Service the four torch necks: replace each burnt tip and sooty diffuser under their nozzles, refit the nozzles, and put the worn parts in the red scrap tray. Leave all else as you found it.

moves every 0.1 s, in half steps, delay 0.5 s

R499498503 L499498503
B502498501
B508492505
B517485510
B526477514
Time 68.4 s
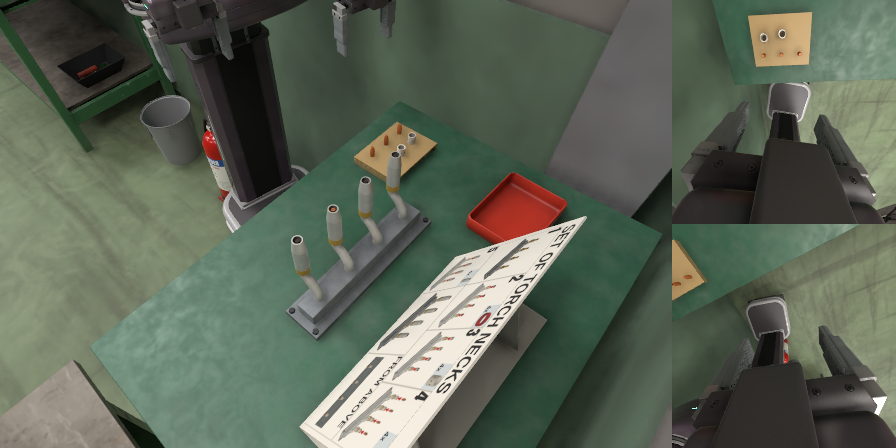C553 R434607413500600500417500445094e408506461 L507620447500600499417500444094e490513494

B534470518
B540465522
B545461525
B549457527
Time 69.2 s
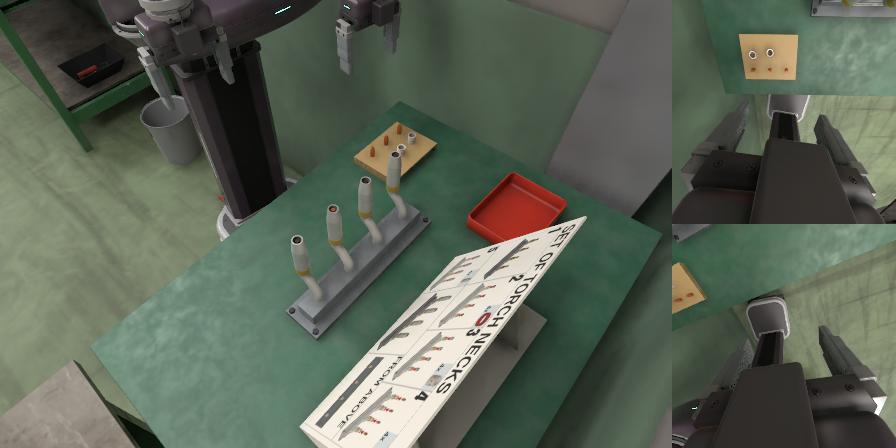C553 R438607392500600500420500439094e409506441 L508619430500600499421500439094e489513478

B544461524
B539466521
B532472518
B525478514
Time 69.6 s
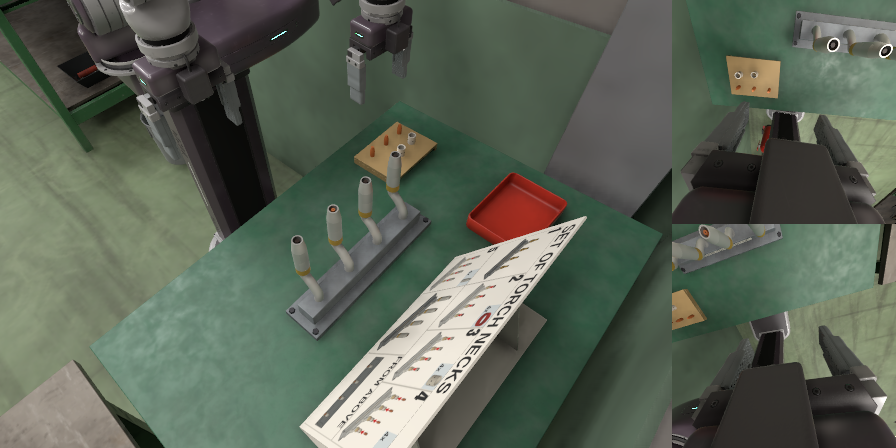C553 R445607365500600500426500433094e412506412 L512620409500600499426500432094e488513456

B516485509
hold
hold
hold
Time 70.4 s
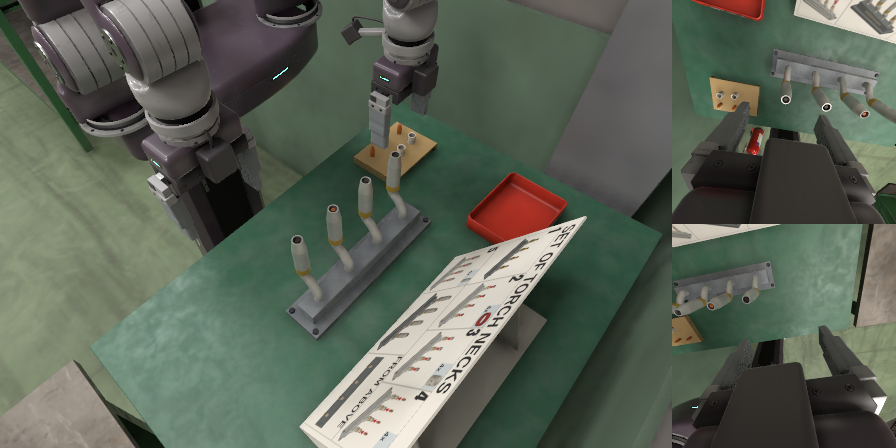C553 R455608335500600500432500427094e419505376 L518620385500600500433500426094e491513428

hold
hold
hold
hold
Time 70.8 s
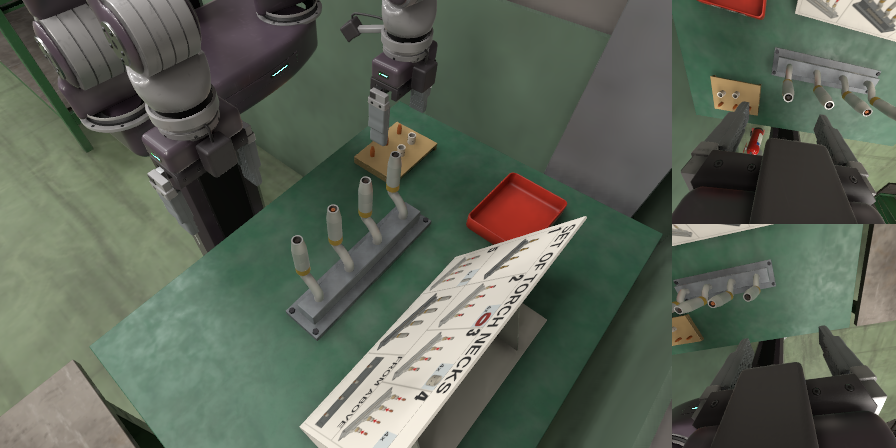C553 R455608336500600500432500427094e419506376 L518620386500600499433500426094e491513428

R508508503500500500460
R519518505500500500460
R536534509500500500460
R553548513500500500487
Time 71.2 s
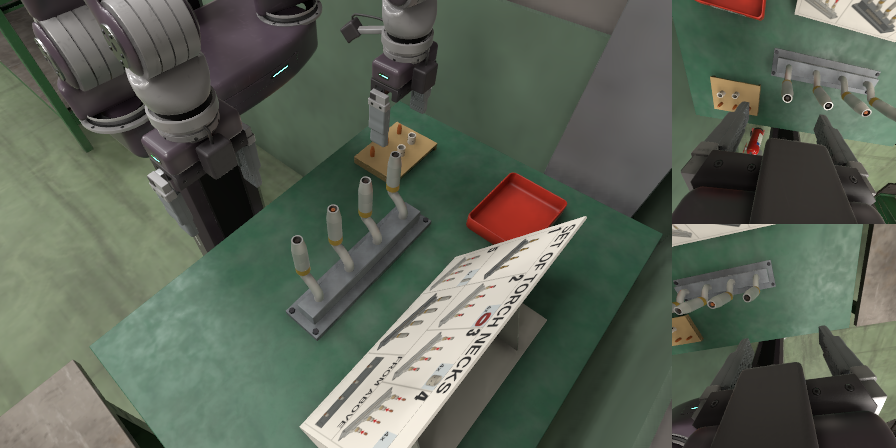C553 R455607336500600500432500427094e419506376 L518619386500600499433500426094e491513428

R565560517
R569566517
R560568515
R546566512
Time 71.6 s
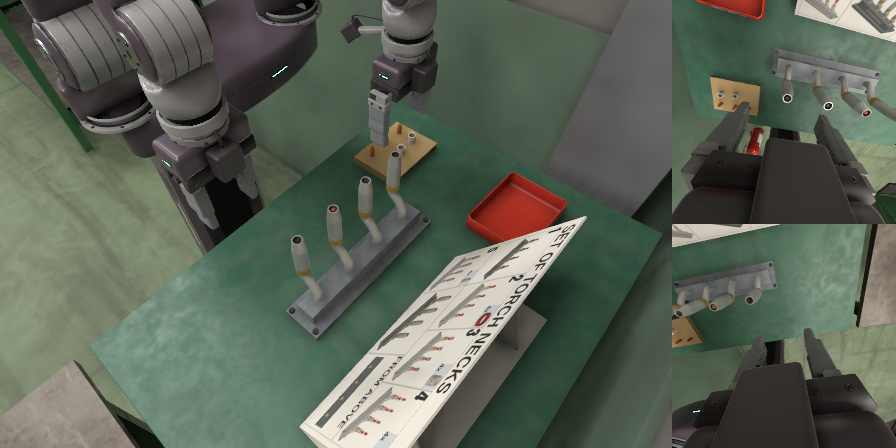C553 R458610336500600500432500427051e421506375 L518620386500600499433500426094e491513428

R525552507
R509534505
R499516503
hold
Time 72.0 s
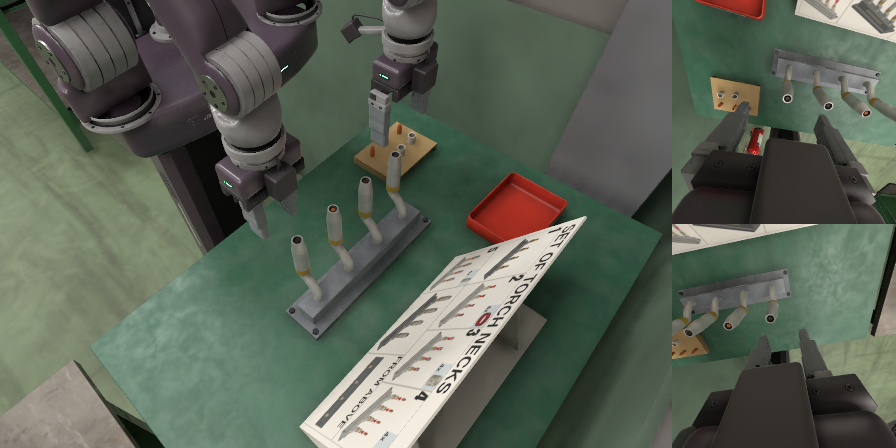C553 R473625340499600500432499427042e437515367 L518620386500600499433500426094e491513428

hold
R501498502
R501500502
R499510503
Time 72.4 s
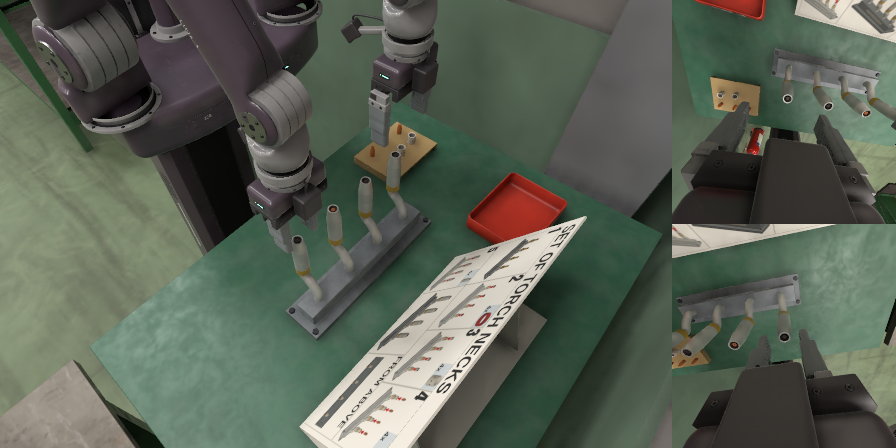C553 R476633341499600500432500427042e442519365 L518620386500600499433500426094e491513428

R497522503
R497534503
R499542503
R499552503
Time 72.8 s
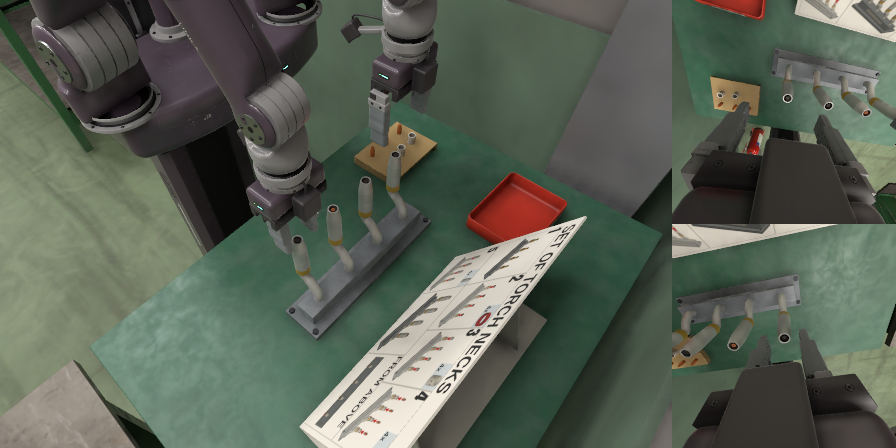C553 R476634341500600500432500427042e443519365 L518620386500600499433500426094e491513428

R499556503
R498540501
R498518501
R498504501
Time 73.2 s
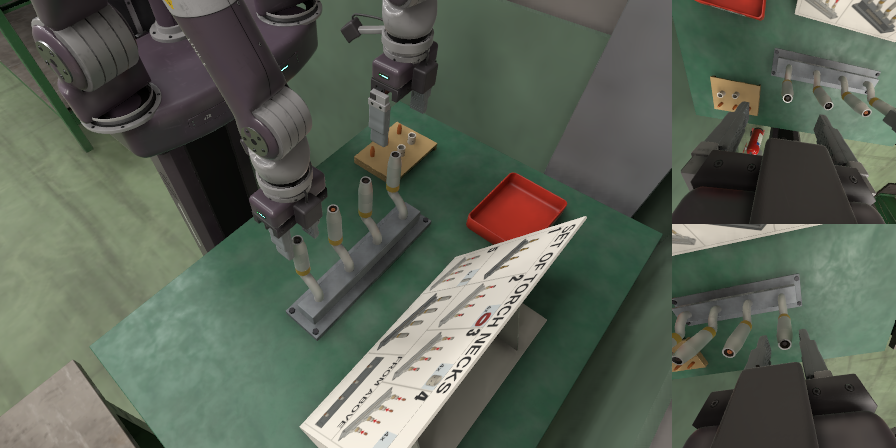C553 R476639341500600500432500427042e445522363 L518620386500600499433500426094e491513428

R499502503
hold
hold
R498498501499500498472
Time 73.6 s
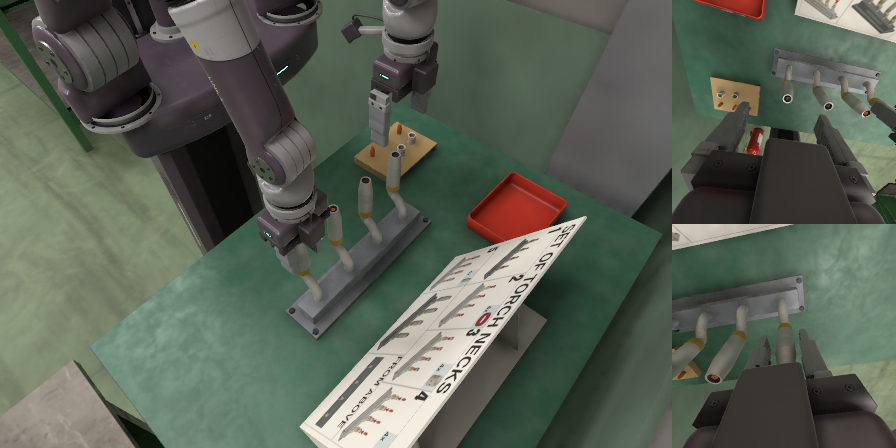C553 R476649341500600500432500427042e450529360 L518620386500600499433500426094e491513428

hold
hold
hold
hold
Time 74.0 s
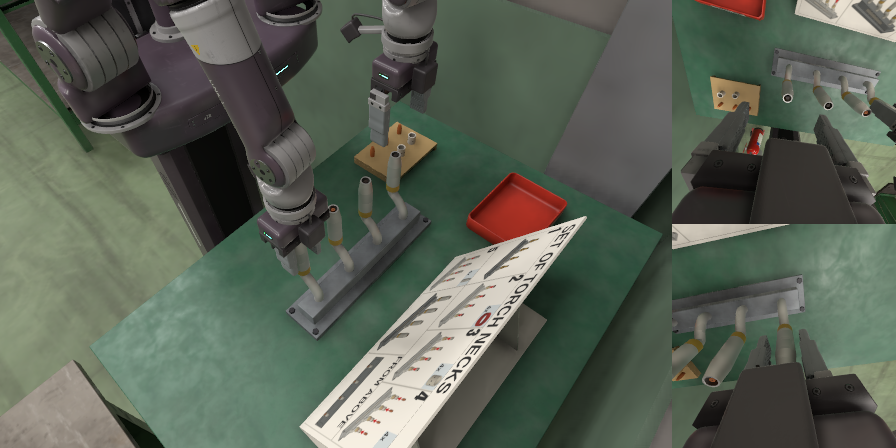C553 R476649341500600500432500427042e450529359 L518620386500600499433500426094e491513428

hold
hold
hold
R498496505
hold
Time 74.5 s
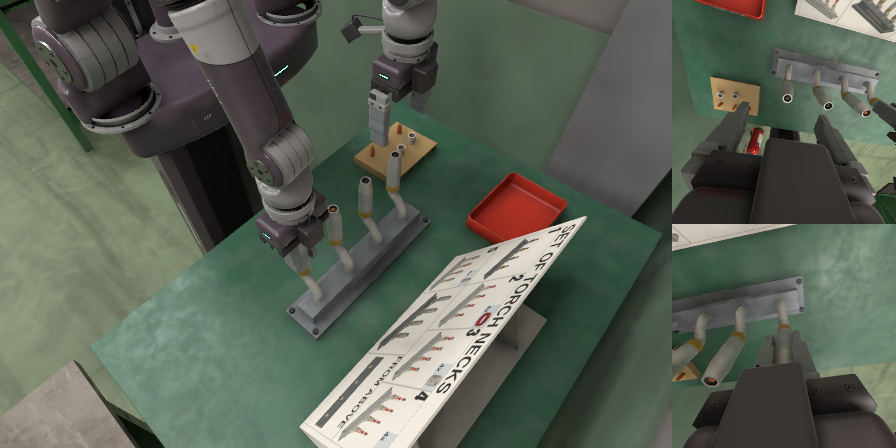C553 R476649341501600500432500427024e450529359 L518620386500600499433500426094e491513428

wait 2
R498490505
R500484504
R500474504
R500462504
R498448505500500500500
R498442505
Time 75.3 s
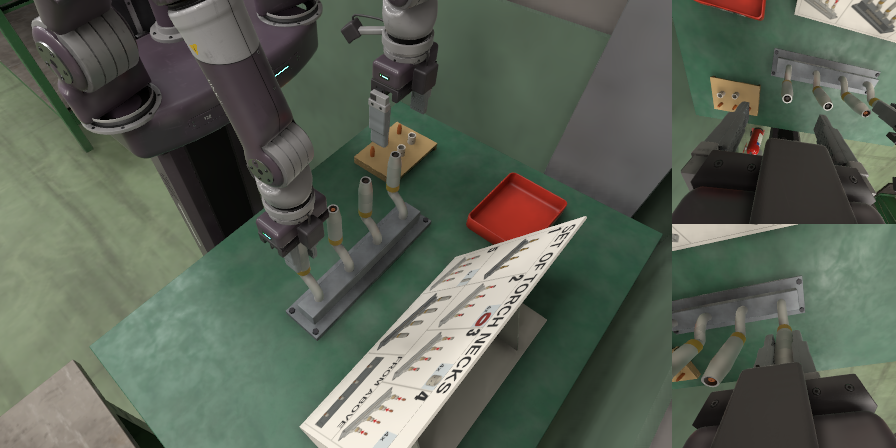C553 R476649341501600500432500427024e450529360 L518620386500600499433500426094e491513428

R499440503
R499440503
R498448501
R496464501
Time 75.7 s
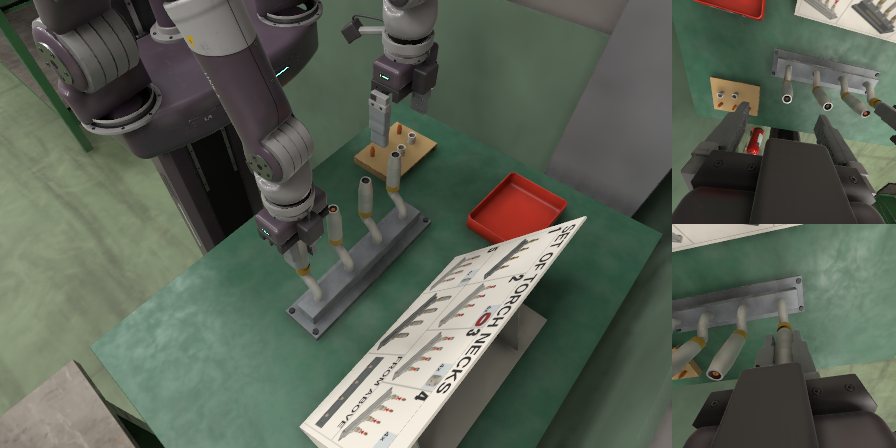C553 R476646341501600500432500427024e448526361 L518620386500600499433500426094e491513428

R498480501
hold
hold
hold
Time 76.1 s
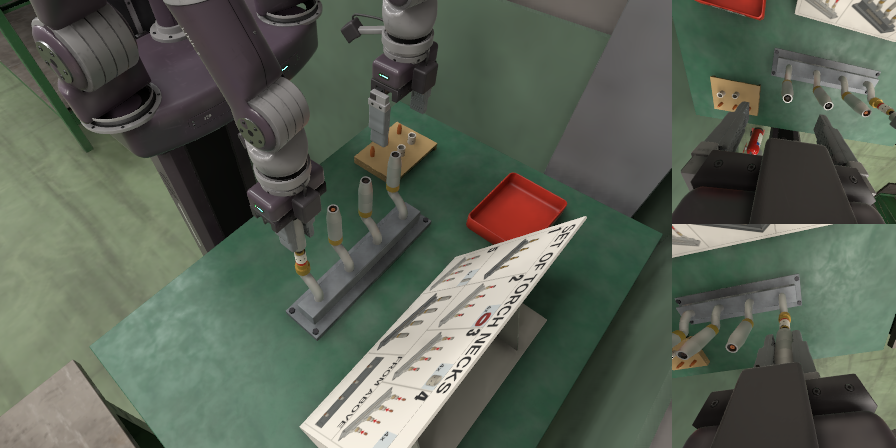C553 R476634341501600500432500427024e442519365 L518620386500600499433500426094e491513428

R496484500 L489500494500500500460
R488472496 L477502481500500500460
R465472484 L460504460500500500460
R441480470 L444506441
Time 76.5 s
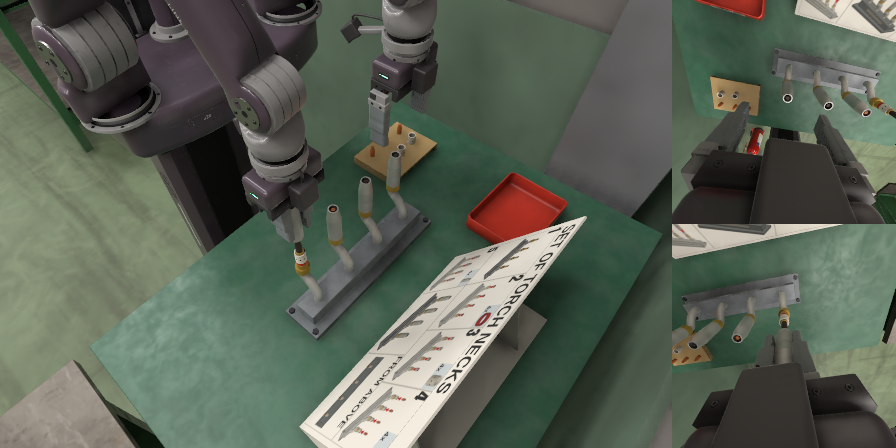C553 R476629341500600500432500427024e440517367 L518620386500600499433500426094e491513428

R416488458 L432510428
R401494451 L426510424500502500500
R396498449 L426510422
R396498449 L426512422
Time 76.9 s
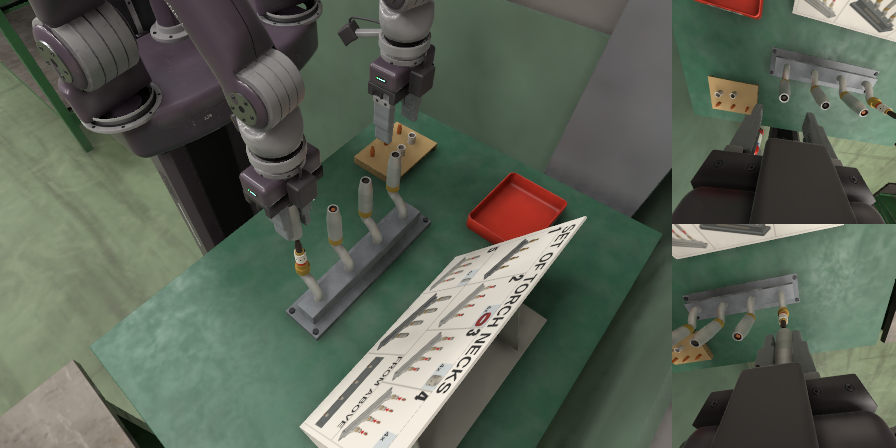C553 R475626341501600500432500427024e438515367 L516620384500600500433500426054e490514426

R399498452 L426512422
R407498455 L426512422
R428498466 L429512425
R455498479 L435516434
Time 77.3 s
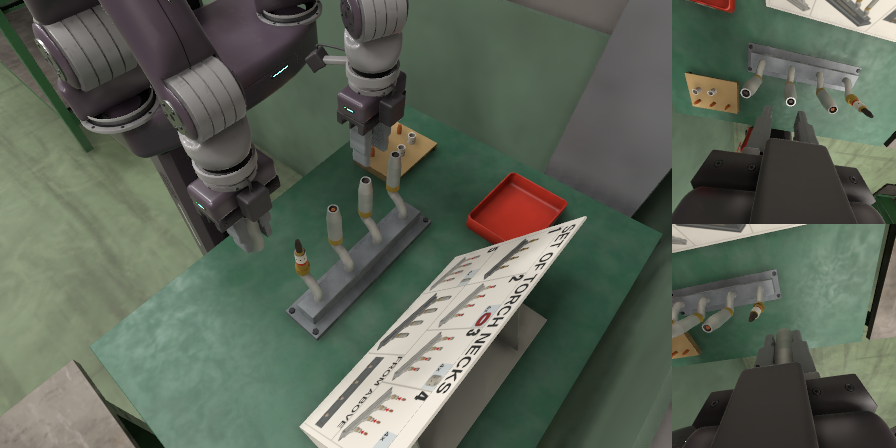C553 R457624331501600500432501427024e426512365 L502622368500600501432501427033e484519415

R479498491 L449526447
L467536466
L483532483
L494522496
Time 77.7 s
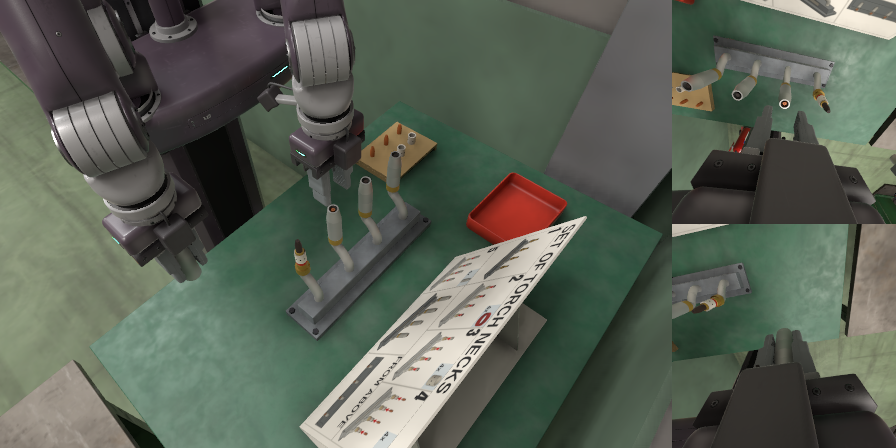C553 R439624322502600500432501427024e420512362 L488625353500600501432501427033e479524406

R500496504 L498510501
hold
hold
hold
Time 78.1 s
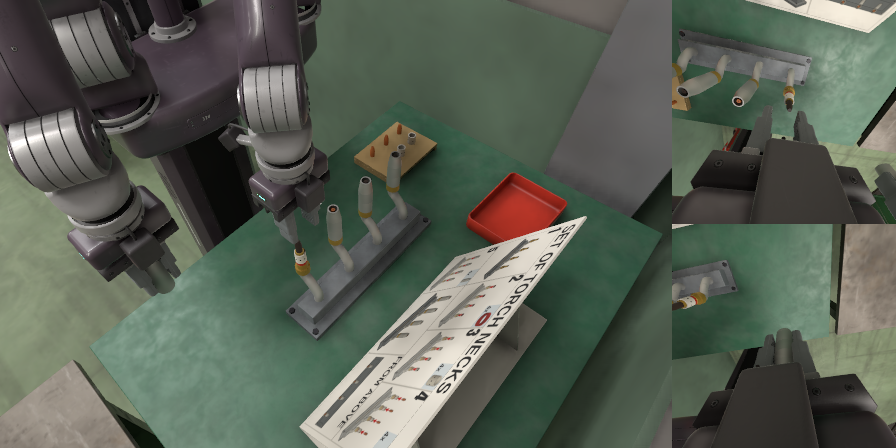C553 R433624319500600500432500427024e418512360 L477631341500600501432501427033e473534397

hold
hold
L500498504
L500496506
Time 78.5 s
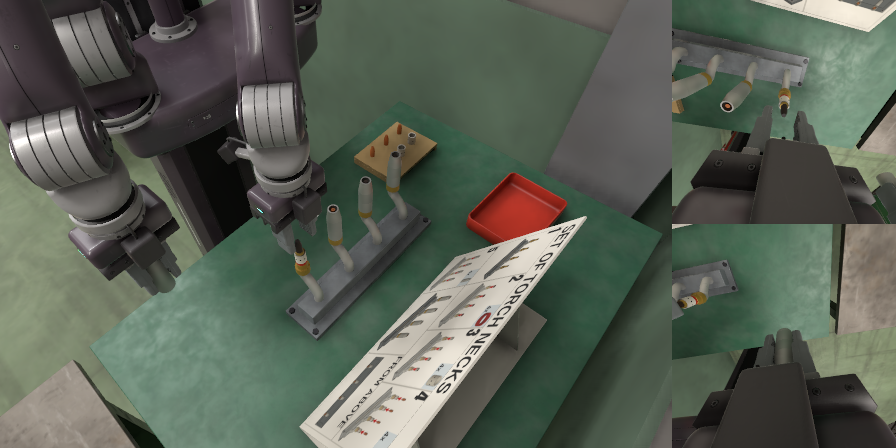C553 R433624319500600500432500427024e418512360 L476633340500600500432500427033e473535396

hold
R501496504
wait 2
L497510503
L497520503
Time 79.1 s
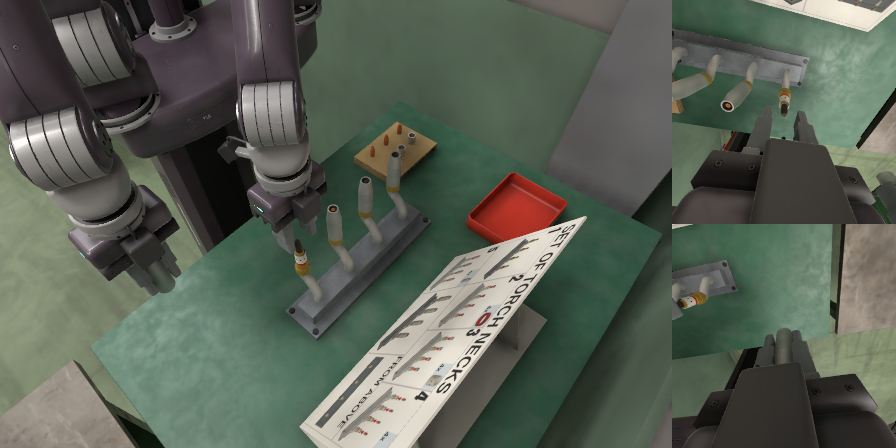C553 R433624319500600500432500427024e418512360 L477633341500600500432500427033e473535397

L497528503
L499528503
L499522503
L499514503
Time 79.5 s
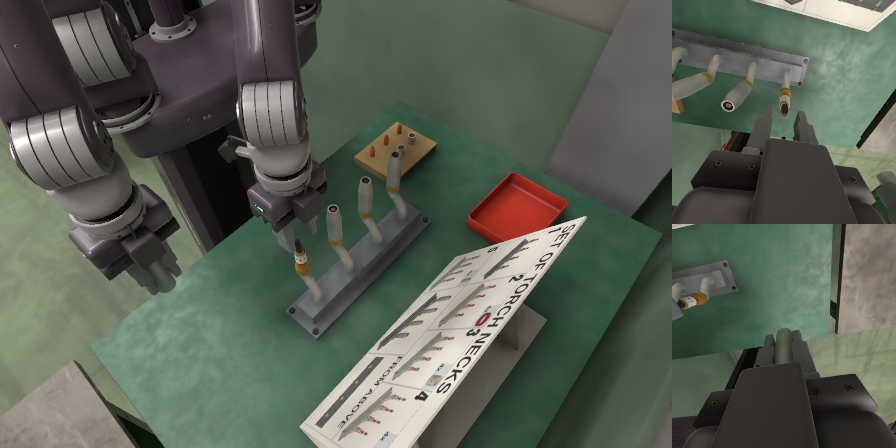C553 R434624319500600500432500427024e418512360 L477633341500600500432500427033e473535397

hold
L501500502
L501498504497500499473
hold
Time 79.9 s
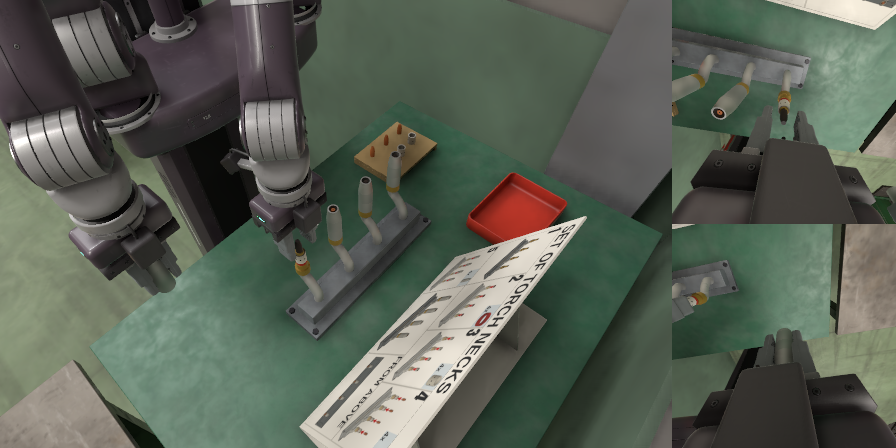C553 R434624319500600500432500427024e418512360 L476639341500600500432500427033e473538395

L499498503500500500500
hold
hold
hold
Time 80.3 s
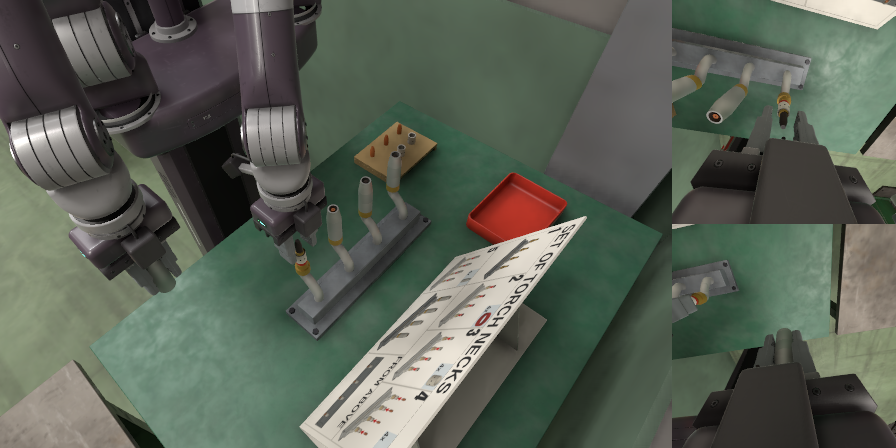C553 R433624319500600500432500427024e418512360 L476641341500600500432500427033e473539394

L500492504
L500484504
L501466504
L504448505
L519432510
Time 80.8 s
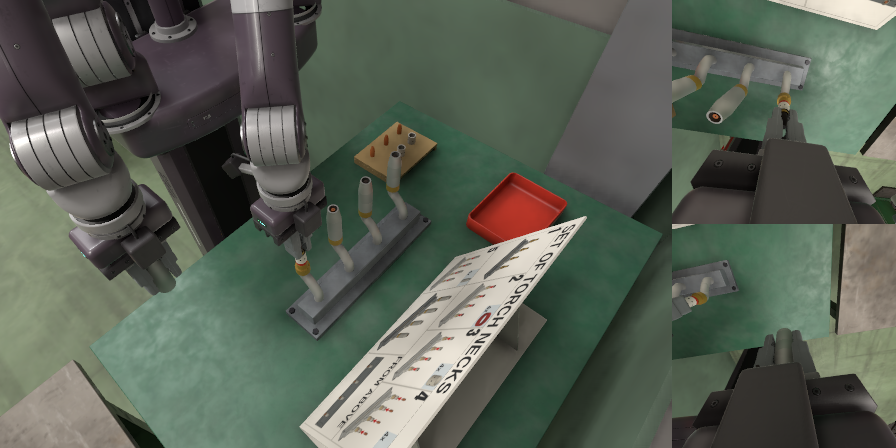C553 R434624319500600500432500427024e418512360 L476641341500600500432500427009e473539394

L540430519
L569450528
L593476538
R501498502 L605492542
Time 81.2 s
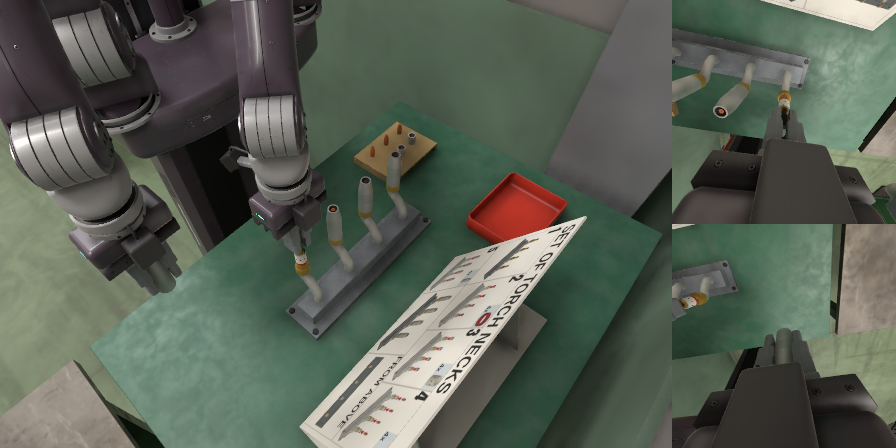C553 R434624319500600500432500427024e418512360 L476635341500600499432499427009e473535396

L608500545
L606508544
L606516544
L603528543
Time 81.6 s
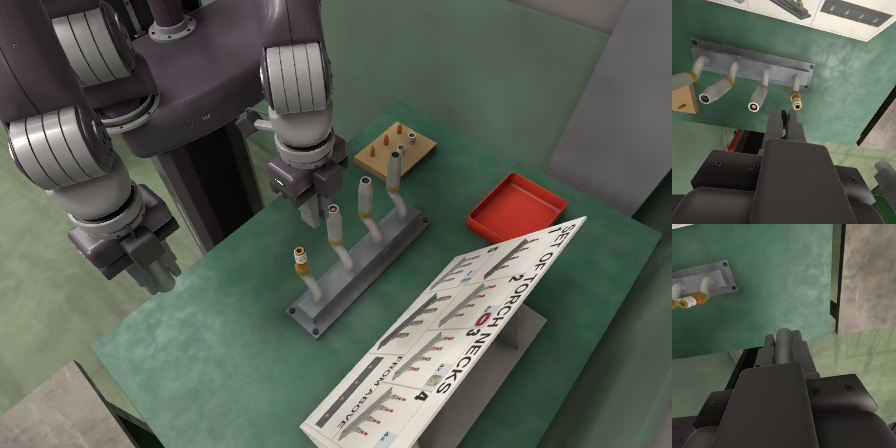C553 R433624319500600500432500427024e418512360 L486625345500600499432499427009e477529401

L601540542
L598550541
L595558539
L593560538
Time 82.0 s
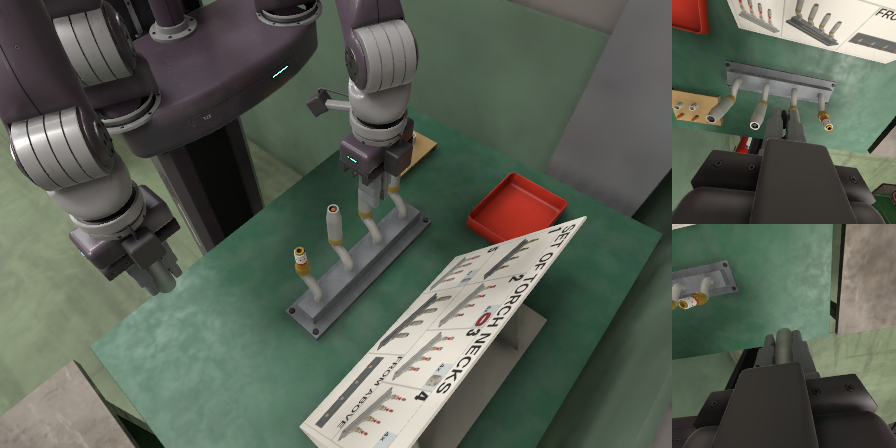C553 R434624319500600500432500427024e418512360 L509625353499600499432499427009e488527406

L593562538
L593562538
L593562538
L590562537499500498500
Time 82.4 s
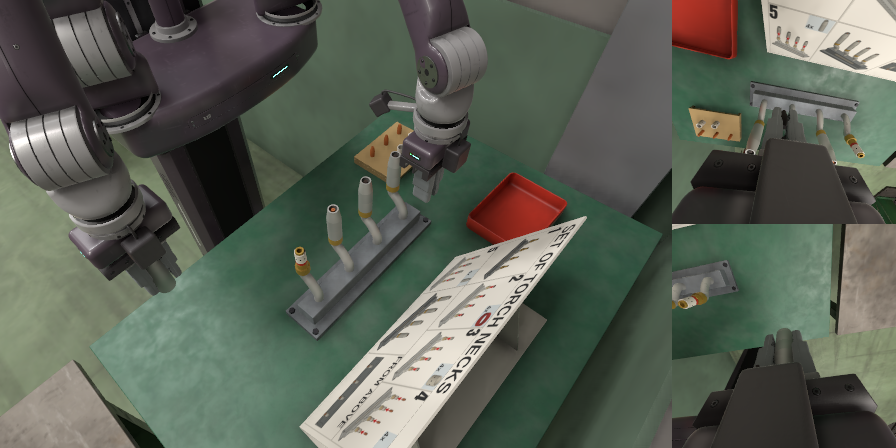C553 R434624319500600500432500427024e418512360 L529634361499600500432499427009e500532407

L590562537
L587560534
L577554532
L552546522499500498500
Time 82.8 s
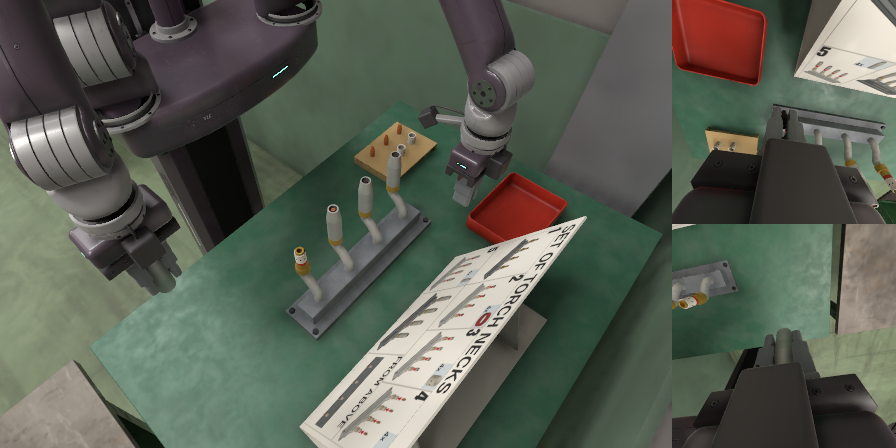C553 R434624319500600500432500427024e418512360 L548647369499600500432500427009e513542408

L524538512
L507520506
L501506502
hold
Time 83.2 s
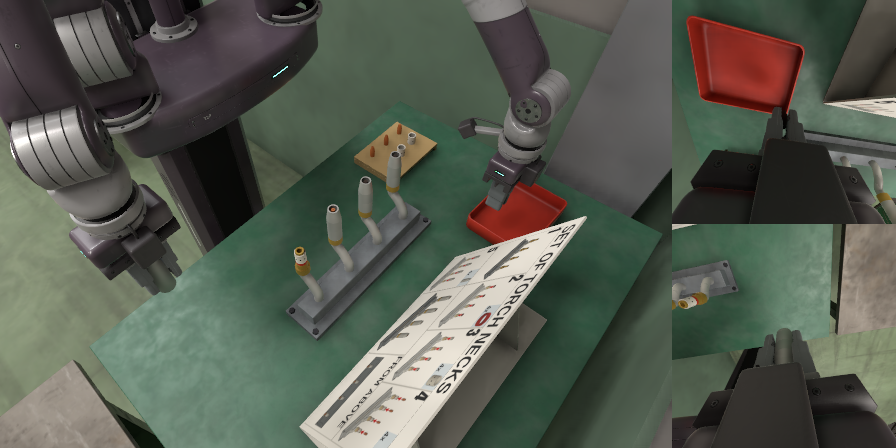C553 R434624319500600500432500427024e417512360 L567660376499600500432499427009e525556411

hold
hold
hold
hold
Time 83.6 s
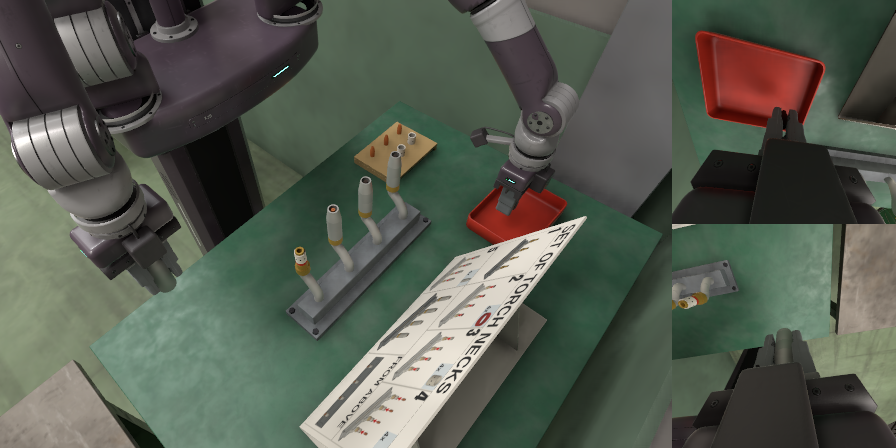C553 R434624319500600500432500427024e417512360 L572666378500600500432500427009e530565412

L496498501
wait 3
L501506502
L501518504
L503534503
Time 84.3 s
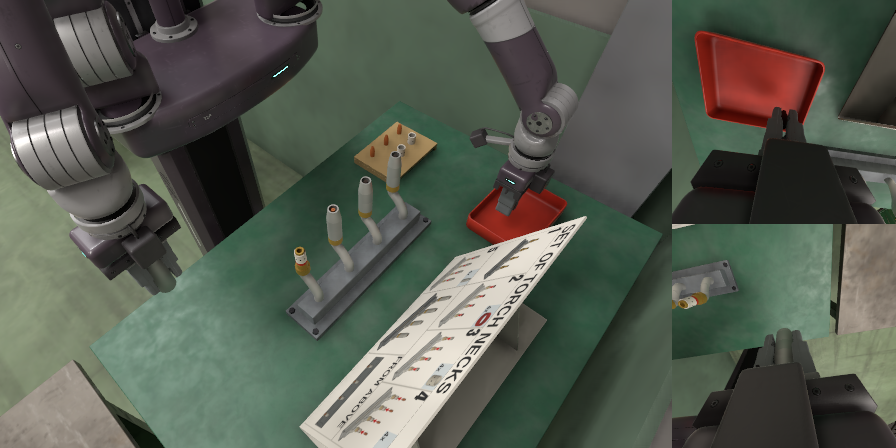C553 R434624319500600500432500427024e418512360 L572666378500600500432500427009e530565412

L503544503
L504544505
L502534506
L501518502
L499508503499500498515
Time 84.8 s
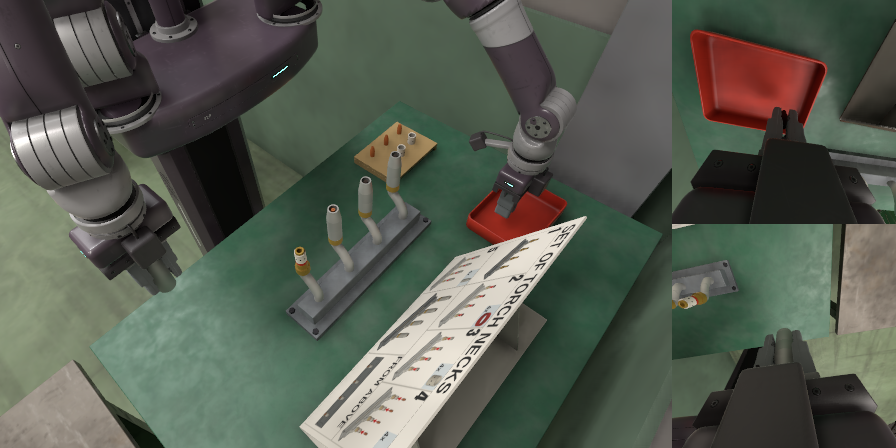C553 R434624319500600500432500427024e418512360 L572669378500600500432500427009e530567412

hold
hold
hold
L498496501
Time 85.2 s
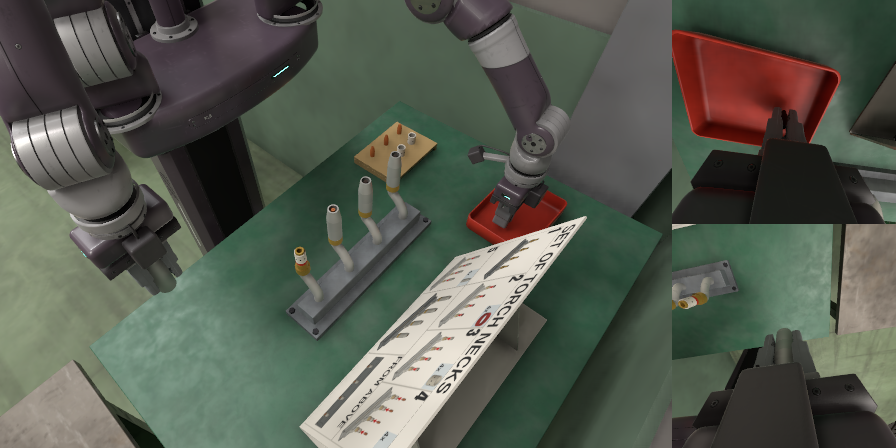C553 R434624319500600500432500427024e418512360 L573677378500600500432500427009e531575412

L498486501
L499470503
L497450503
L492436507
L477446518
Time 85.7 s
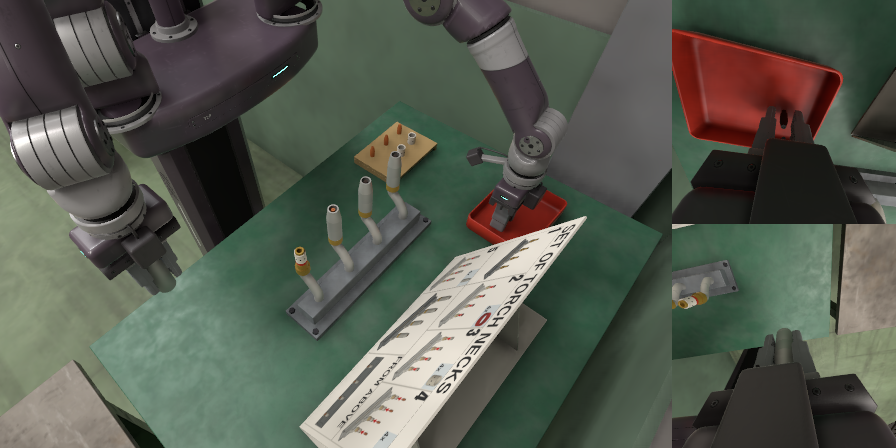C553 R434624319500600500432500427024e418512360 L573678378500600500432500427024e531576412

L460466533501500502500
L439484548
L423492561
L415496568
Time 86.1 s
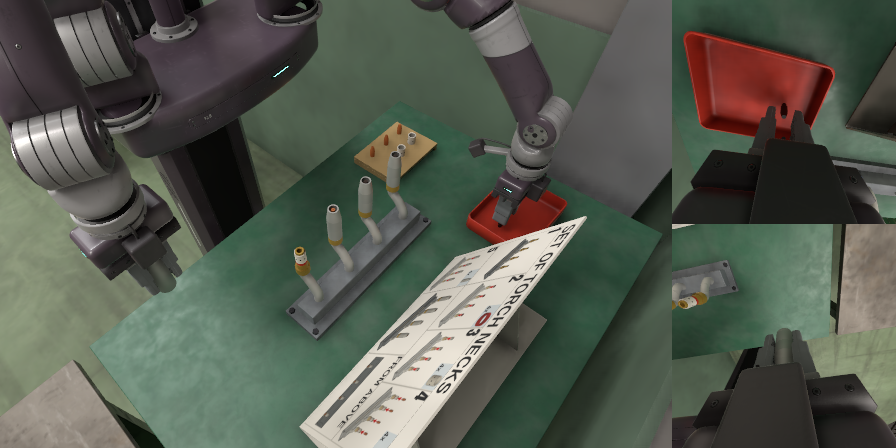C553 R434624319500600500432500427024e418512360 L573671379501600500432500427024e531571412

L412498572
L414498571
L413498569499500503500
Re500502500 L412498570e483466516
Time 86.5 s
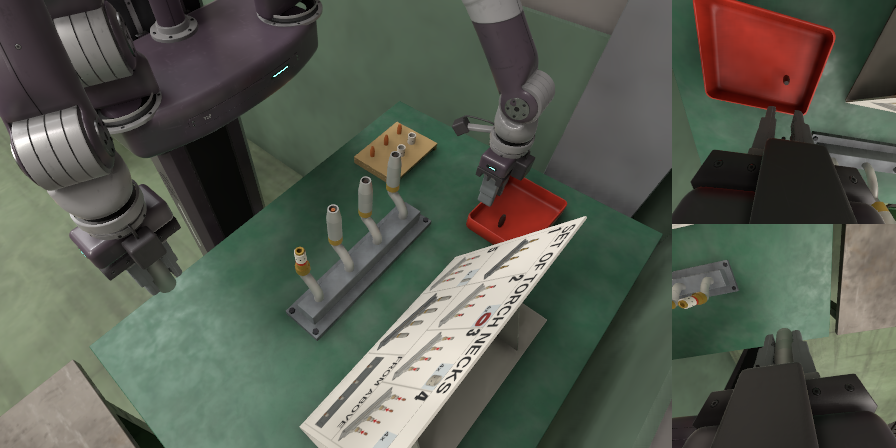C553 R434624319500600500432500427024e418512360 L563665386500600500432500427024e527557414

L412500572
L414498571
L415498568
Re500498500 L415498568e449494540
